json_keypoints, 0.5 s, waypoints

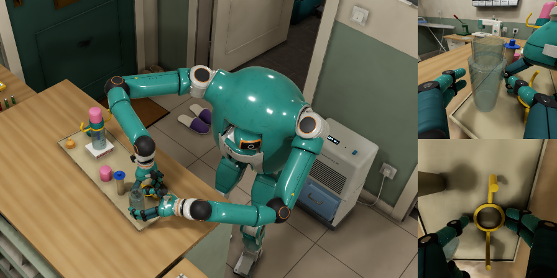R 474 -213 20, 0 1 -100, -97 24 0, 63, tips 0 -40 141, 12 39 142, -12 39 142. L 570 -180 78, 19 -95 -26, -98 -19 0, 75, tips 0 46 146, 12 -46 147, -12 -46 147. Base. Camera 1439 495 1500, -63 -31 -71, -49 87 6
{"right": {"points": [474.3, -213.9, 140.2, 514.4, -222.7, 20.1, 434.2, -203.1, 20.3], "thumb": [0.0, -40.2, 141.1], "index": [11.5, 39.4, 142.1], "middle": [-11.5, 39.4, 142.3]}, "left": {"points": [547.7, -66.0, 108.6, 523.3, -189.0, 77.8, 616.6, -170.9, 78.1], "thumb": [0.0, 46.5, 145.7], "index": [11.5, -45.7, 146.6], "middle": [-11.5, -45.7, 146.6]}, "base": [0.0, 0.0, 0.000]}

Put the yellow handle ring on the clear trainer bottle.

{"right": {"points": [474.1, -213.9, 135.4, 516.1, -223.3, 15.3, 432.0, -202.6, 15.5], "thumb": [0.0, -42.5, 140.8], "index": [11.5, 41.6, 141.9], "middle": [-11.5, 40.5, 142.4]}, "left": {"points": [548.1, -68.2, 107.9, 530.8, -189.8, 77.1, 610.4, -174.2, 77.4], "thumb": [0.0, 41.4, 145.7], "index": [11.5, -36.4, 146.6], "middle": [-11.5, -36.4, 146.6]}}
